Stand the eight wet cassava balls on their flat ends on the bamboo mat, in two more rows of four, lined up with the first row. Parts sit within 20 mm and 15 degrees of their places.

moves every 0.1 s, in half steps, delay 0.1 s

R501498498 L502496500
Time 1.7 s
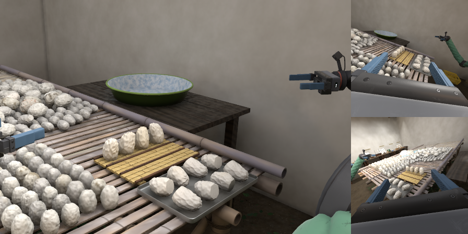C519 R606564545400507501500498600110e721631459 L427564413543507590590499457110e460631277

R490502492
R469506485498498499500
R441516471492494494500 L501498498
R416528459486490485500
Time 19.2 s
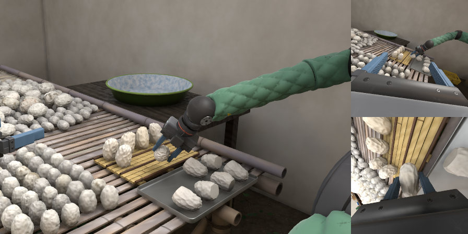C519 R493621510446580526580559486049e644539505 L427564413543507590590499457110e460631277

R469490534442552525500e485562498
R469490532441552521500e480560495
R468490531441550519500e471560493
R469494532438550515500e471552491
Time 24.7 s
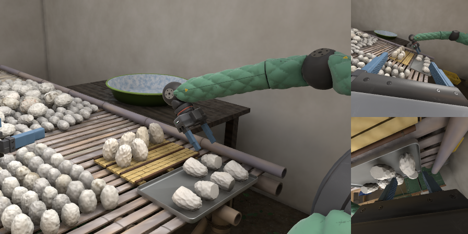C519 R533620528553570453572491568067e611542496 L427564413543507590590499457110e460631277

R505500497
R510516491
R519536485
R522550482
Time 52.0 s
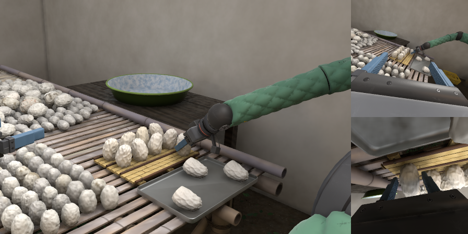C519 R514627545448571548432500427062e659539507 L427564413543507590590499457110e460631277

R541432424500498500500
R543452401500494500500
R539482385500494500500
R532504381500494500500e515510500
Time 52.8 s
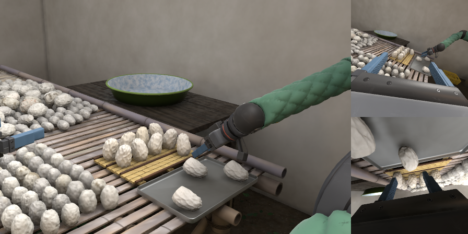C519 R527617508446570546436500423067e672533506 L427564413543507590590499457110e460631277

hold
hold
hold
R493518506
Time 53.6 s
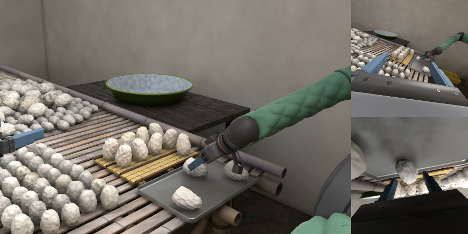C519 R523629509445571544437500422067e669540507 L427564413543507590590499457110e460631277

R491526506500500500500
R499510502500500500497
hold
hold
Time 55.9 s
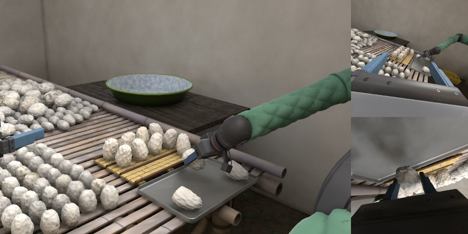C519 R520626512448570549422484440052e666546507 L427564413543507590590499457110e460631277

R489486515475566539500
R489486515475566541500e474566494
R487486514478564545500
R487486516480562544500
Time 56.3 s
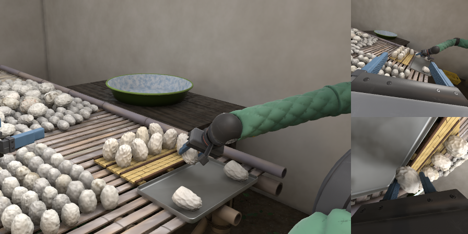C519 R517623516456567559413452491051e663560506 L427564413543507590590499457110e460631277

R489488515481562546500
R489488515482562550500
R487490516484560551500
R489490515486558551500
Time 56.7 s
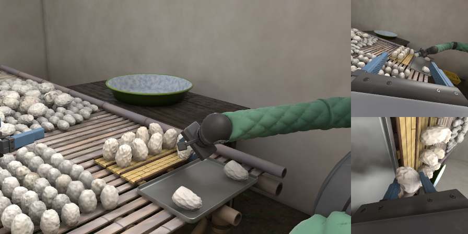C519 R513621520464563568442427537052e658575503 L427564413543507590590499457110e460631277

R489490515488558552500e459548483
R489492515489558554500e453500495
R487490514491556556500e452460506
R487488516494556557500e449444509
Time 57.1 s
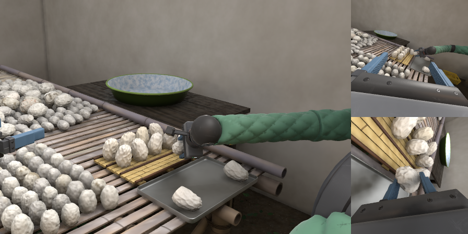C519 R510620523472558576496420560052e651583501 L427564413543507590590499457110e460631277

R487492516494554559500e444444506
R489492515494552559500e445442503
R489492515497552561500e442444500
R489492515497552563500e439448497
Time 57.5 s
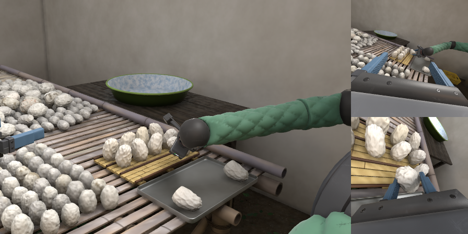C519 R507619527481552583554434553052e641570503 L427564413543507590590499457110e460631277

R487494516499550564500e438450493
R487498516501548564500e435452489
R487504514503544561500e435462485
R485510516504538557500e436476483
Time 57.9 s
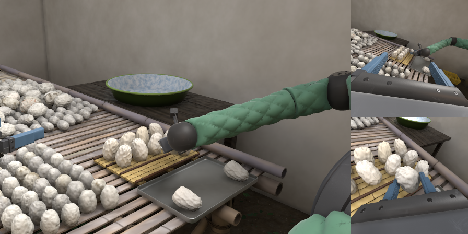C519 R504619531491545589592471525052e629558502 L427564413543507590590499457110e460631277

R490520511503526538500e447482484
R499526502502512518500e460490487
R502514500e475498492
Re488504495
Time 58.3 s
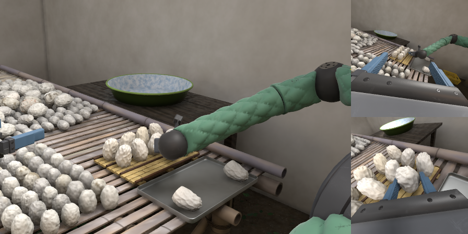C519 R501624533496541591600499505052e620552499 L427564413543507590590499457110e460632277

hold
hold
hold
hold
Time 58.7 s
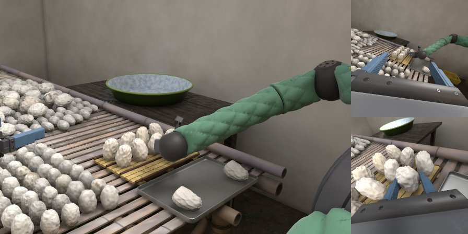C519 R502624533496541591600500504051e619551499 L427564413543507590590499457110e460631277

hold
R501496498
hold
R502496500
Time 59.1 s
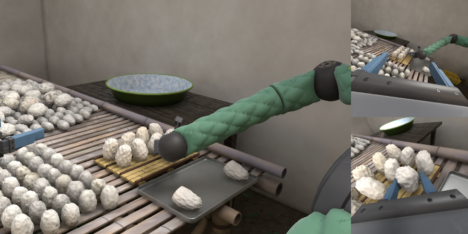C519 R501624533496541591600500504051e619551499 L427564413543507590590499457110e460631277

hold
hold
R504504499e482502494
R504512499e480496493
R502512500500502502500e477494491
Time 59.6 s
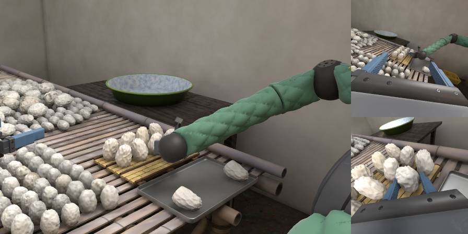C519 R502626533496541591600500504051e619551499 L427564413543507590590499457110e460631277

R502506500e477494491
R501504498
R502502500
hold
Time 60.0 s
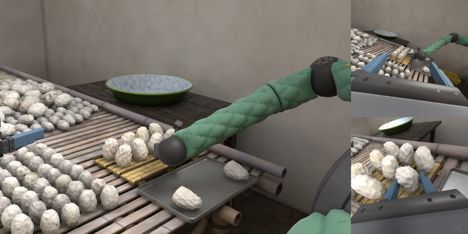C519 R501627533497540591600500503052e616548498 L427564413543507590590499457110e460631277

hold
R504502499498500500512
hold
hold
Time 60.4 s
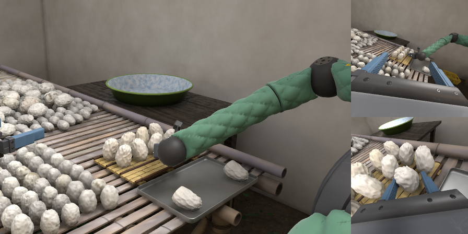C519 R502628533497541591600500503064e616548498 L427564413543507590590499457110e460631277

R502494500
hold
hold
hold
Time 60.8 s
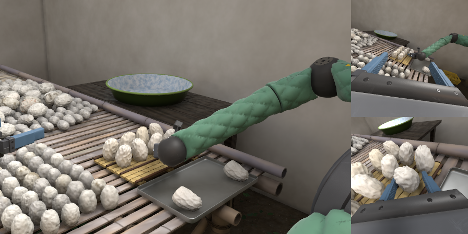C519 R502628533497541591600500503064e616549498 L427564413543507590590499457110e460631277

hold
R502478485
R508456467500498500504
R525438444497494497500
R549432430494490493500e536448512
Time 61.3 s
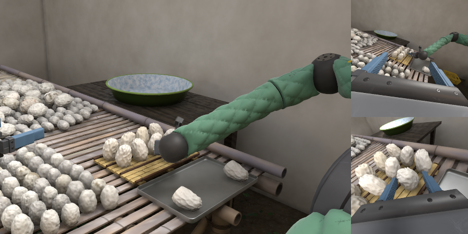C519 R503622528496541591600500505068e617546499 L427564413543507590590499457110e460631277

R576446432489480488500
R599470440485470481500
R613488447483466480500e614456521
R617496448483464482500e624460517
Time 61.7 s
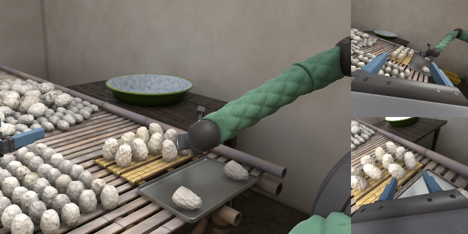C519 R520613514485550585597490523068e634534503 L427564413543507590590499457110e460631277

R616502453485464481500e629468511
R618508454485464483500e629474503
R615516459488468486500e628484499
R605522468491474488500e612496495
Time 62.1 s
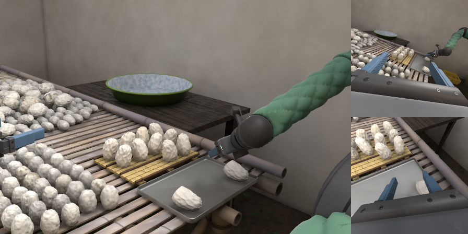C519 R545614504470561573585483550068e663525506 L427564413543507590590499457110e460631277

R572526484494484493500e571508495
R538528497497494497500
R515516500
hold
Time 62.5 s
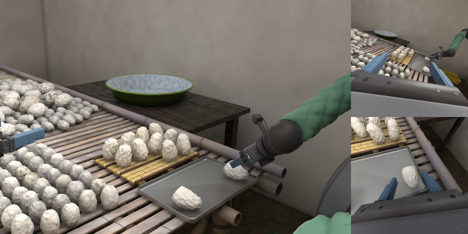C519 R558619501466565568579481558068e681525505 L427564413543507590590499457110e460631277

R504498499
hold
hold
hold
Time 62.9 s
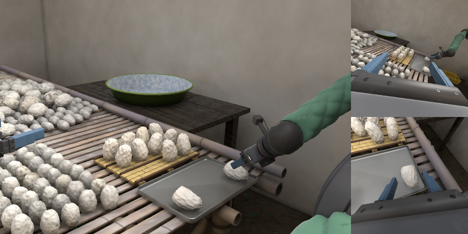C519 R559620501466565568579481558068e682526504 L427564413543507590590499457110e460631277

R497520511500498500500
R491542521e483530506
R490552525e475534506
R490548525500498500497e477530506
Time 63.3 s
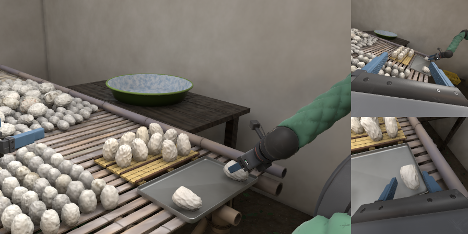C519 R557626504466565567578480559068e681529505 L427564413543507590590499457110e460631277

R493538520e483528504
R497524511500500502500e486522503
R499510504500500502497e490510502
Re490506500
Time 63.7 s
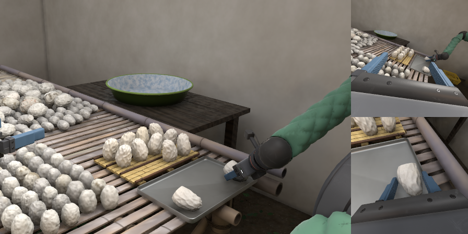C519 R555634508465565567578481559061e678534506 L427564413543507590590499457110e460631277

R502498500
R504498499500500500497
hold
R502498500500500500497
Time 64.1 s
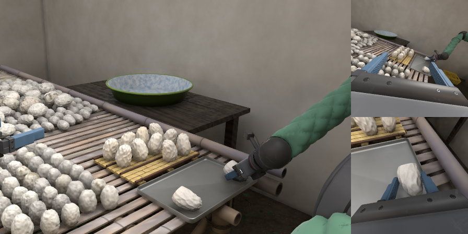C519 R555634508465565567578481559059e678535506 L427564413543507590590499457110e460631277

hold
R502498500500500500497
hold
R502496500500500500497
hold
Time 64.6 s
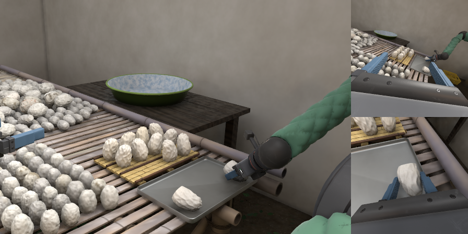C519 R555634508465565567578480559054e678534506 L427564413543507590590499457110e460631277

R502496500500500500497
hold
hold
R500474498
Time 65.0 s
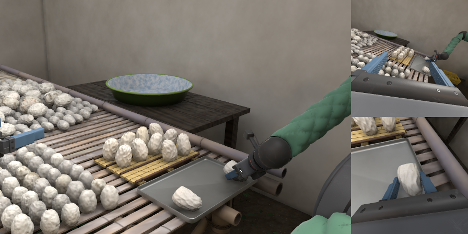C519 R555634508465565567578480559054e678534506 L427564413543507590590499457110e460631277

R494450500503496497500e491466498
R468438506512484481497e448436497
R440436509521472460500e402414494
R431448511528464446500e377406485
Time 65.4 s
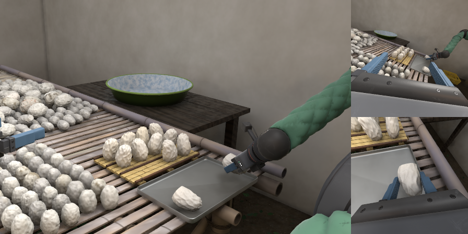C519 R552626509465565568573473563053e674526505 L427563413543507590590499457110e460631277

R437462512529460441500e393434483
R441470513528458439500e401454481
R443474512528458437500e405472482
R443476510525458436500e406476480
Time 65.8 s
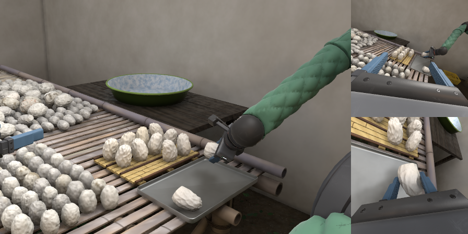C519 R537618511473564572532435569053e651510502 L426564413543507590590499457110e460631277

R438478509525458434500e408484480
R436482510523460435500e408492478
R436486510523460435500e417508482
R441486511519460435500e416502476
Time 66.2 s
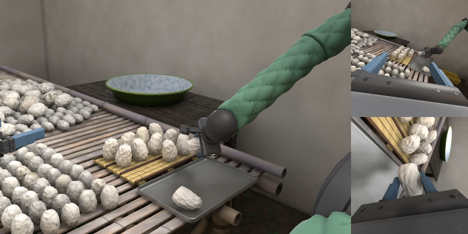C519 R523614514481561577474421556053e633504497 L427564413543507590590499457110e460631277

R439488511518460432500e418510477
R436488510518460432500e420522479
R440498509514462433500e422530478
R436500510514462431500e417530473
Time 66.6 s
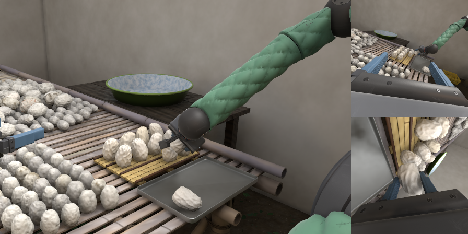C519 R508612517488558580424442530053e617505492 L427564413543507590590499457110e460631277

R436508510512464433500e417542473
R438528509510468442500e423568480
R445546510509476452500e432584484
R467548506505486470500
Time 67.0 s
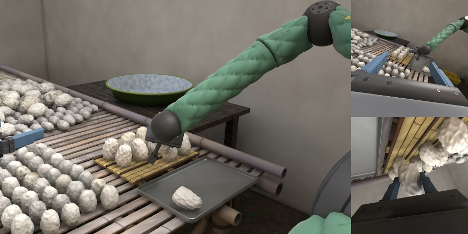C519 R494615519495556583401486503053e601513487 L427564413543507590590499457110e460631277

R490538500501494489500
R502518500
hold
hold
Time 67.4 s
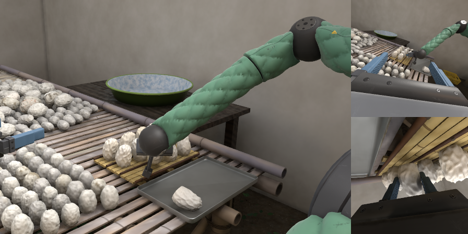C519 R489624520497554584400500496053e595521486 L427564413543507590590499457110e460631277

hold
R502508500500500500496
R504516499500500500509
R504514499
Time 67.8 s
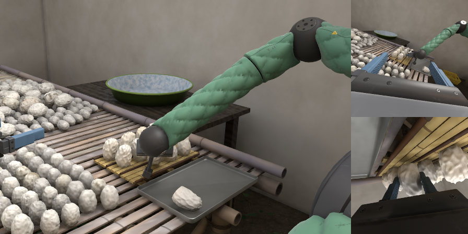C519 R489625520497555584400500496053e595522486 L427564413543507590590499457110e460631277

R502508500
R502508500500500500509
hold
R502504500
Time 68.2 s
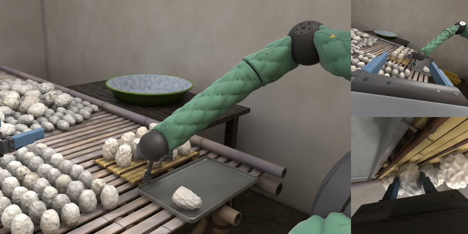C519 R489628520497554584400500496054e594524485 L427564413543507590590499457110e460631277

hold
hold
hold
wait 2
R504500501499498502514
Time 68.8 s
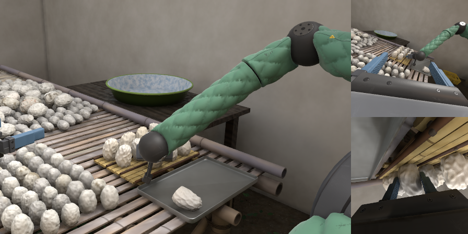C519 R489628520497554584400500496053e593524485 L427564413543507590590499457110e460631277

R504500501499498502512
hold
R502496500
hold
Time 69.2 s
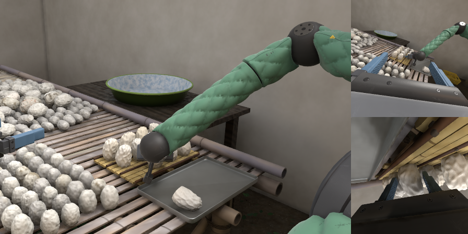C519 R489629520496554584400500495065e594524486 L427564413543507590590499457110e460631277

hold
hold
hold
R503478487
R507456469500500500505
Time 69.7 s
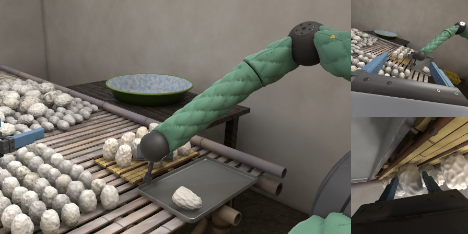C519 R489628520496554584400500495065e594524486 L427564413543507590590499457110e460631277

R517440444496492499500
R527438425489484499500
R538456420483472498497
R544480419476460496500
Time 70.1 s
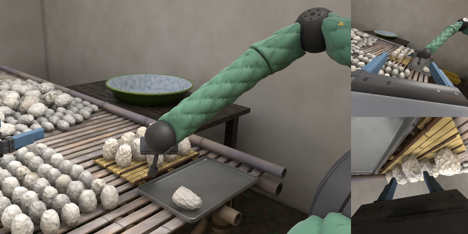C519 R492618509491558581401500489070e600513486 L427564413543507590590499457110e460631277

R546492420474454496500
R545494423477452499500
R546498419480450501500
R548498418480450503500e578494524
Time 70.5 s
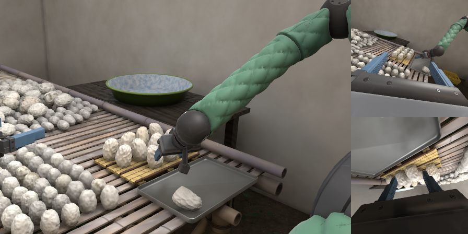C519 R502615491468570563410497457067e618505493 L427564413543507590590499457110e460631277

R549500416481450505500
R549502416483450504500
R551508415485454506500
R550512420487462507500e556522517
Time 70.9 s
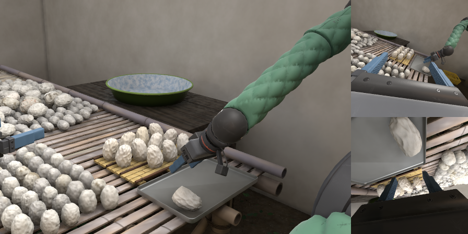C519 R512615473447576538431488428067e637504498 L427564413543507590590499457110e460631277

R536518439491476506500
R519520462497488503500
R508514484
hold
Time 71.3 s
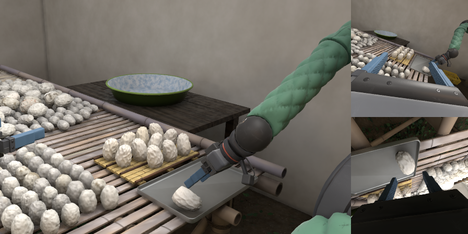C519 R519618460438576522447481418067e645509501 L427564413543507590590499457110e460631277

hold
hold
hold
R494520501500498500500e499550513
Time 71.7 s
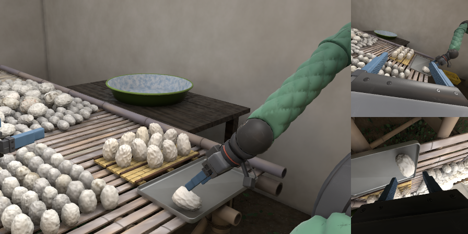C519 R519619460438576522447481417067e646510501 L427564413543507590590499457110e460631277

R483542504e490578517
R480554509498498500500e480568511
R479552507500498500497
R486540503
